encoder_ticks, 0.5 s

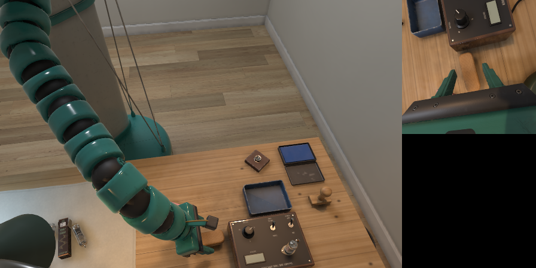R joints 47 25 -16 2 19 -24 -66, 807 -325 49, 35 36 -86, 71 -70 0, 60. Torso joints 679. Camera 925 -527 796, -35 50 -79, 81 59 1
2587,2329,1862,2073,2262,1777,1299,60,679

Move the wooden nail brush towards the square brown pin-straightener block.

2543,2325,1892,2070,2277,1785,1269,60,679
